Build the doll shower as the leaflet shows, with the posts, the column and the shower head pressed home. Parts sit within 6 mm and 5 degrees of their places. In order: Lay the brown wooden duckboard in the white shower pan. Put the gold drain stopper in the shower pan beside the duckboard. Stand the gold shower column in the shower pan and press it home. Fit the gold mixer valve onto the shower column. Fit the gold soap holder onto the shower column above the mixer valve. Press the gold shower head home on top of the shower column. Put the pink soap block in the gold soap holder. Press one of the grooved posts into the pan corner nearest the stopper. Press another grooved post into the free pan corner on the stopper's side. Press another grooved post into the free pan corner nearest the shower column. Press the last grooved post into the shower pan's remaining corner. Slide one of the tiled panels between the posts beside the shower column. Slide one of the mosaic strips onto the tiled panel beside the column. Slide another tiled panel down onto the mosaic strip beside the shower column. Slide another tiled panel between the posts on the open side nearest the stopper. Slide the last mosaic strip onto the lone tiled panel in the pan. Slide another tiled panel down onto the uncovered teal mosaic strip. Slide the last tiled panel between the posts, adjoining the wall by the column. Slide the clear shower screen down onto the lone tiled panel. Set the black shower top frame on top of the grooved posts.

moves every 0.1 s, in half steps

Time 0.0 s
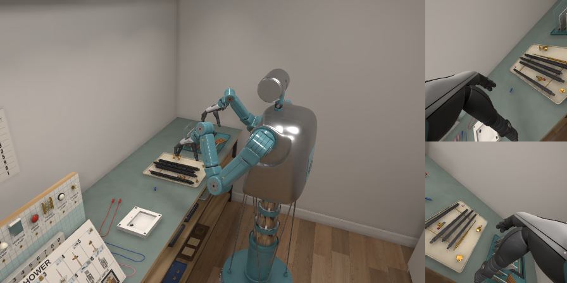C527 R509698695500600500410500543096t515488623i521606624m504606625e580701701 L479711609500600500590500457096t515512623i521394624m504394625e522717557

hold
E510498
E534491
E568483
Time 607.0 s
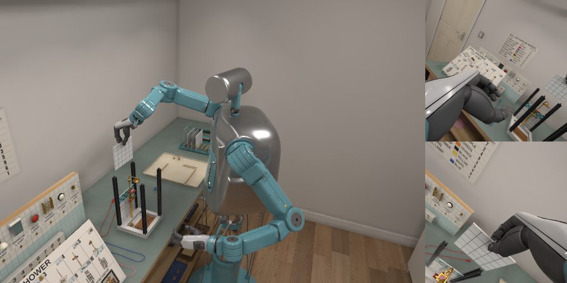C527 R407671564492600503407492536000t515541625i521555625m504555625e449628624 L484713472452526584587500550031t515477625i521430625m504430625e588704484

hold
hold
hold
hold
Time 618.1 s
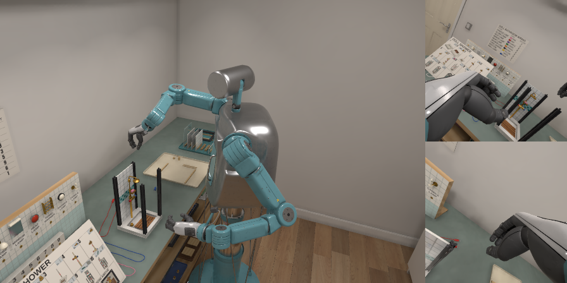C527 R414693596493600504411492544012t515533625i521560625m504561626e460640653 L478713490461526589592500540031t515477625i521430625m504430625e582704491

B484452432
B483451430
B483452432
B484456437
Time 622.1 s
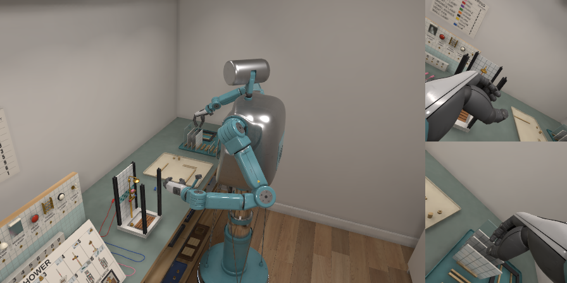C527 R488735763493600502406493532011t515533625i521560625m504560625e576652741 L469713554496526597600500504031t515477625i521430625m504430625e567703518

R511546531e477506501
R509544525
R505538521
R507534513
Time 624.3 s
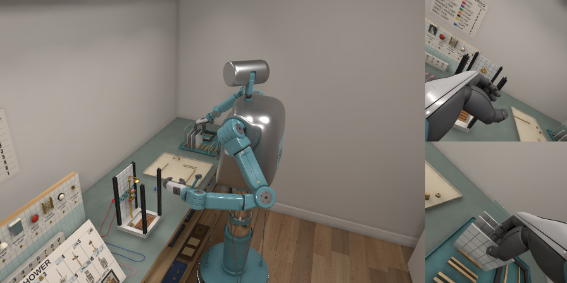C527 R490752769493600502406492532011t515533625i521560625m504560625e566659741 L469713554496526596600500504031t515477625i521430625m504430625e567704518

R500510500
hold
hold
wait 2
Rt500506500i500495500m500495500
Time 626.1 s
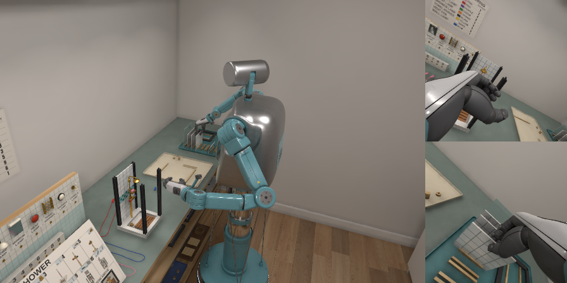C527 R490753769493600502406492532000t515540624i522554625m505554625e566659741 L469713554496526597600500504031t515477625i521430625m504430625e567704518

R500488500
R500484500
R500476500
R500468496
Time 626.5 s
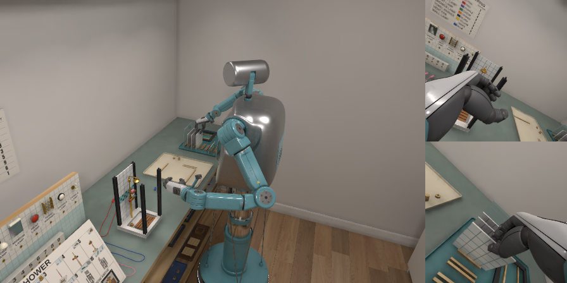C527 R490750769493600502406492532000t515540624i522554625m505554625e568658741 L469713554496526597600500504031t515477625i521430625m504430625e567704518

R499458493
R499452490
R500446487
R499440486
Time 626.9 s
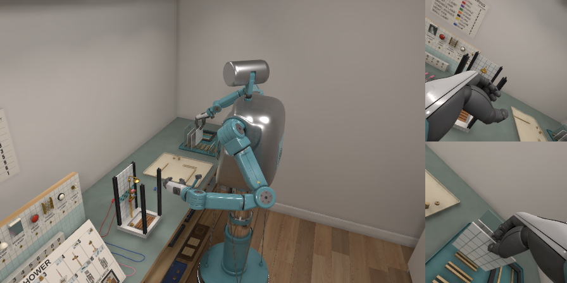C527 R490740767493600503406492532000t515540624i522554625m505554625e574655741 L469713554496526597600500504031t515477625i521430625m504430625e567704518

R499438486
R500438484
R499438486
R499438486
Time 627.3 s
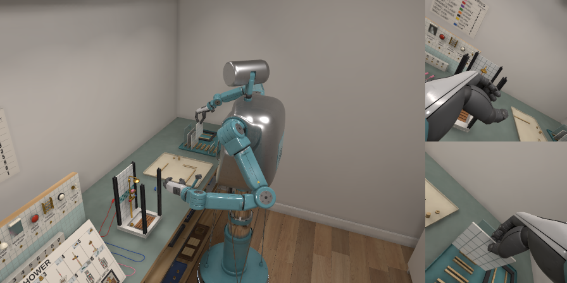C527 R489727764493600503406492532000t515540624i522554625m505554625e580652741 L469713554496526597600500504031t515477625i521430625m504430625e567704518

R500438484
R498438483500502500500
R491442479500506500500
R486448472500510500500
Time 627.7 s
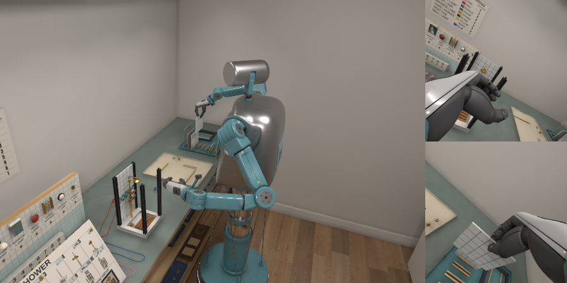C527 R489714760493600503406492534000t515540624i522554625m505554625e584650740 L469713554496526597600500504031t515477625i521430625m504430625e567704518

R476454464500516500500t502512496
R466458457498522499500
R457462449498526499500
R452464445500530500500
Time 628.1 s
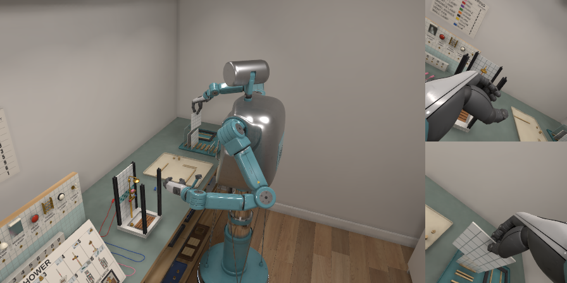C527 R483705753493600503411493546000t516540624i522554625m505554625e579649741 L469713554496526597600500504031t515477625i521430625m504430625e567704518

R452466442500532500500e432484504
R452466442500532500500
R452468442500532500500
R452470442500532500500e412482491
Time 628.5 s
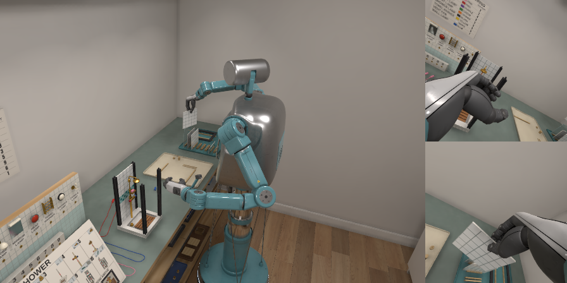C527 R472698739494600505426493567000t516540624i522554625m505554625e563646741 L470713554496526597600500504031t515477625i521430625m504430625e567703518

R452466442500532500500
R453466443500532500500
R454468441500532500500
R453470443501532498500
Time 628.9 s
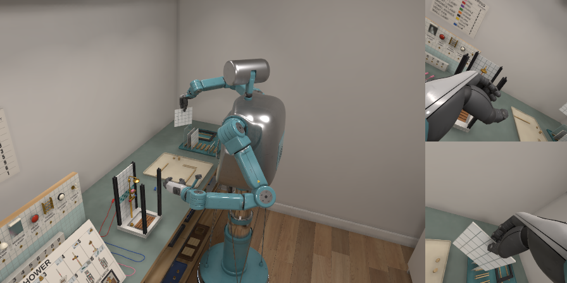C527 R462691727495600506444492583000t516540624i522554625m505554625e544642737 L469713554496526597600500504031t515477625i521430625m504430625e567703518

R451468444501532498500e407476454
R451468444500532500500
R452468445500532500500
R452468445500532500500e420480434 Le500502500
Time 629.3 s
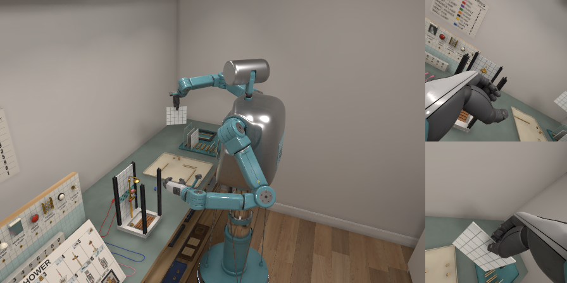C527 R452684715498600507466493594000t516540624i522554625m505554625e525638726 L469713554496526597600500504031t515477625i521430625m504430625e567703518

R452468442502532501500e424464422
R452466442502532501500e430456415
R453466443500532500500e437456407
R454466446500530500500e444464402
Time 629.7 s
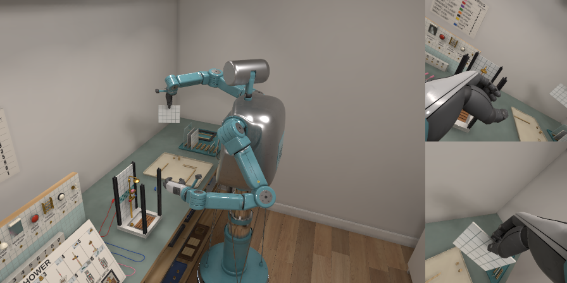C527 R443678704499600508486492599000t516540624i522554625m505554625e509629708 L469713554496526596600500504031t515477625i521430625m504430625e567703518

R459470450502526501500
R465474459502524501500
R475482471500518500500
R485490481500510500500
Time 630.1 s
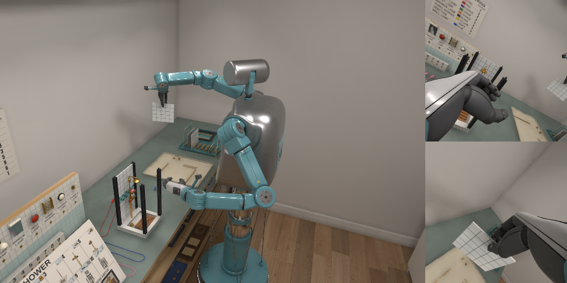C527 R434672694501600508507492599000t516540624i522554625m505554625e501628690 L469713554496526597600500504031t515477625i521430625m504430625e567703518

R493496492
hold
hold
R500500500499502502500
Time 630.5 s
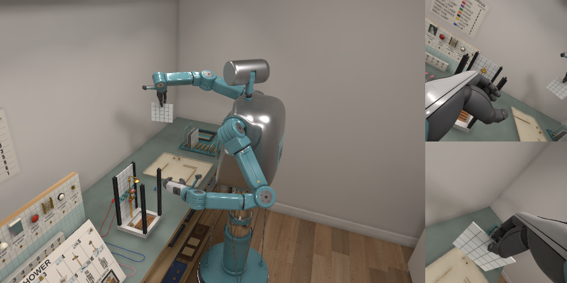C527 R433671693501600508508492599000t516540624i522554625m505554625e500628687 L469713554496526597600500504031t515477625i521430625m504430625e567703518

hold
R500498500500500500500
hold
hold
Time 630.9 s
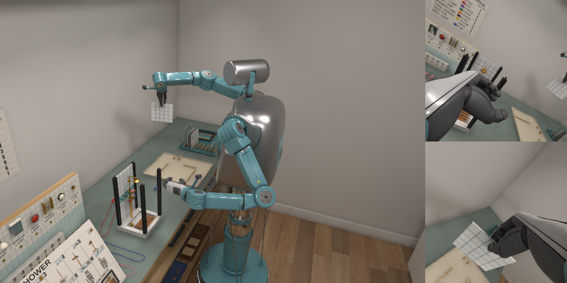C527 R433671693501600508509492599000t516540624i522554625m505554625e500628687 L469713554496526597600500504031t515477625i521430625m504430625e567703518

hold
B499503500
B498509498
B497515497
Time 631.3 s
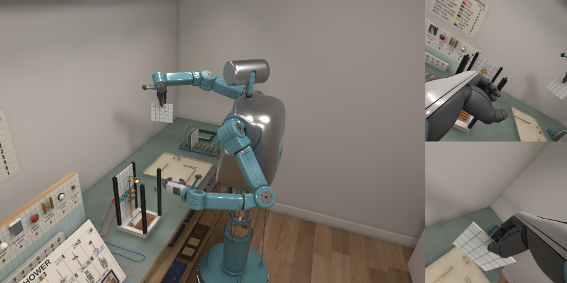C527 R433671692501600507509493599000t516540624i522554625m505554625e500628686 L469713554496526596600500504031t515477625i521430625m504430625e566703516

B495520496
B493525495
B492531494
B491536493
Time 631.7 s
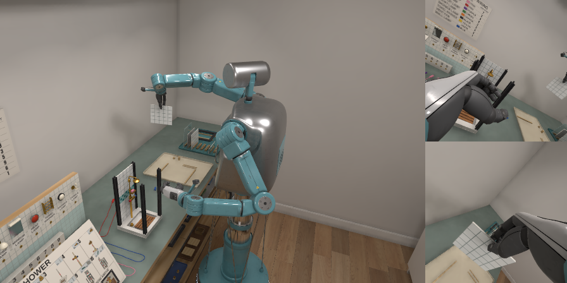C527 R433671682501600507510493599000t516540624i522554625m505554625e500628675 L467713543497526597600500503031t515477625i521430625m504430625e564703505

B490541491
B489545490
B488550490
B487554490
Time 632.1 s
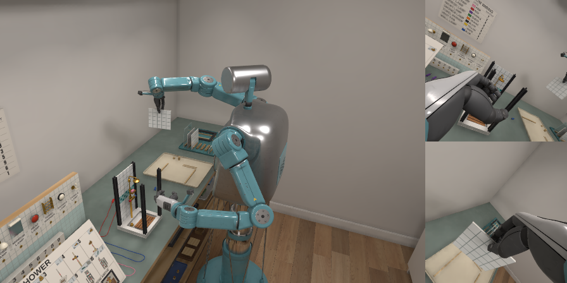C527 R433671665501600507513493599000t516540624i522554625m505554625e500628656 L463713525500526597600500500031t515477625i521430625m504430625e559703484

Rt502511496m500495497 B486557489
B486560487
B485562487
R500500500 B484565487
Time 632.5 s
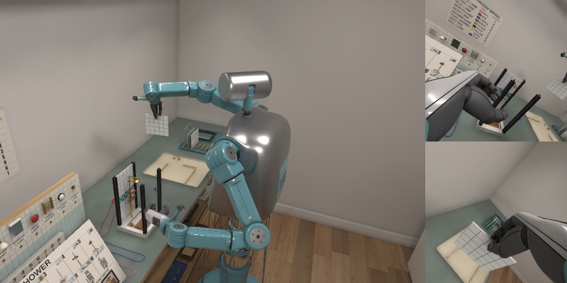C527 R433671642501600507517492598000t516540624i522554625m505554625e499628631 L457713501504526597600500496031t515477625i521430625m504430625e551703457

B484567486
B484568486
B483568486
B483569486
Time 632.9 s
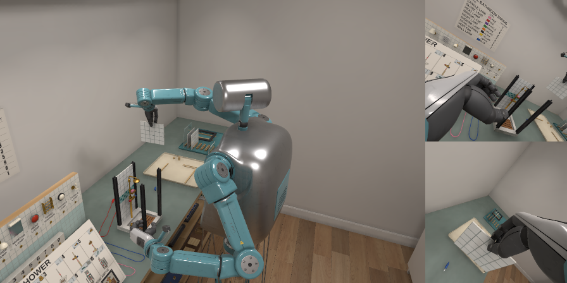C527 R431671620501600508521492598000t516540624i522554625m505554625e496628603 L450713478508526596600500492031t515477625i521430625m504430625e541703426

B483569486
B484568486
B484567486
B484566487
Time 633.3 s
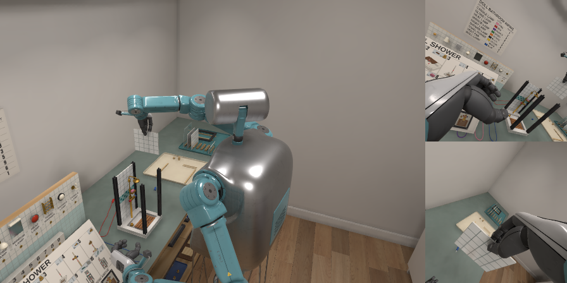C527 R428671593502600507525492597000t516540624i522554625m505554625e493628574 L441713451512526596599500488031t515477625i521430625m504430625e530703395

B485563487
B485560488
B486558488
B487555489
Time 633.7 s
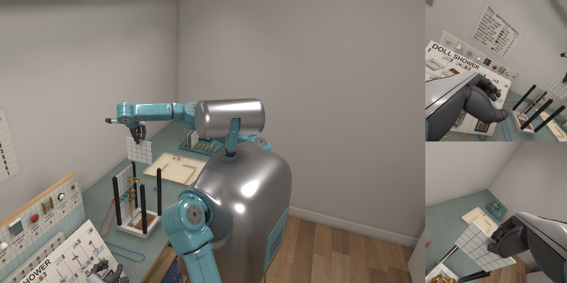C527 R424671567502600507529492595000t516540624i522554625m505554625e488628548 L431713424516526595599500483031t515477625i521430625m504430625e518703369

B488550490
B489546491
B490542491
B491537492
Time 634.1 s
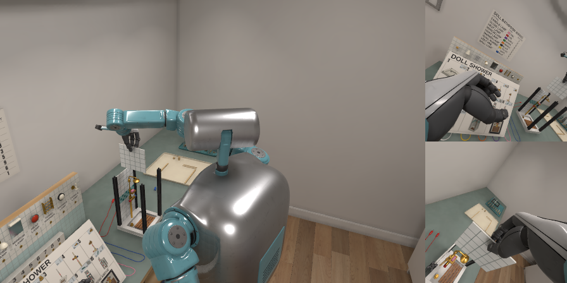C527 R421671550502600507532492594000t516540624i522554625m505554625e484628529 L423713407519526595598500480031t515477625i521430625m504430625e509703348

B492531493
B493526495
B494521496
B496516497
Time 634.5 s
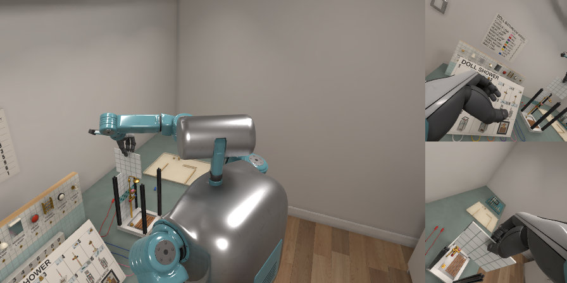C527 R418671540503600507534492594000t516540624i522554625m505554625e482628517 L418713397521526594598500479031t515477625i521430625m504430625e503703337

B498510498
hold
hold
hold
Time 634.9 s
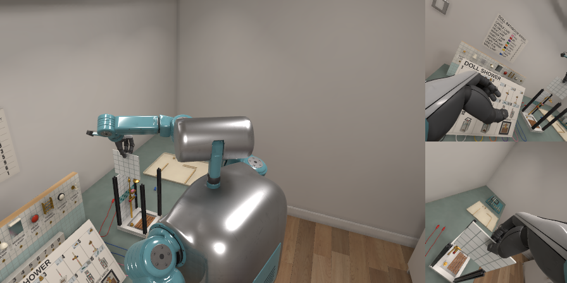C527 R418671538503600507534492594000t516540624i522554625m505554625e481628515 L417713395521526594598500478031t515477625i521430625m504430625e502703334

hold
hold
hold
hold
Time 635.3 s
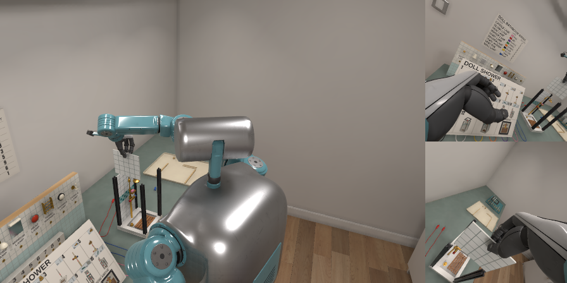C527 R418671538503600507534492594000t516540624i522554625m505554625e481628515 L417713395521526594598500478031t515477625i521430625m504430625e502703334

R502502500500498502500
R502504499
R503508497501496502500t500511497m500496499
R503512497503494505500
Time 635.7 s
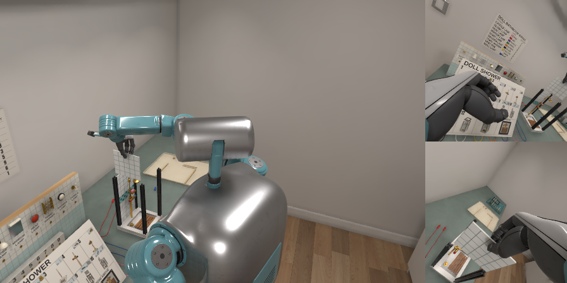C527 R418672538501600507533493594000t516540624i522554625m505554625e482628517 L417713395521526594598500478031t515477625i521430625m504430625e502703334

R505512497501492504500
R505510497501494504500
R502510499
R500510498
